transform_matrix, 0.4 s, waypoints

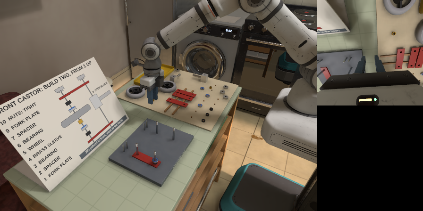R 589 341 897, -1 0 -100, 10 -100 0, 27. Camera 87 975 1453, 48 -65 -59, -80 -59 -1
matrix: 0.995 0.099 -0.007 0.589 0.099 -0.995 0.003 0.341 -0.006 -0.004 -1.000 0.897; gripper: 0.027

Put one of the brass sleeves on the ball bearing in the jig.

matrix: 0.995 0.099 -0.004 0.661 0.099 -0.995 0.000 0.252 -0.004 -0.001 -1.000 0.859
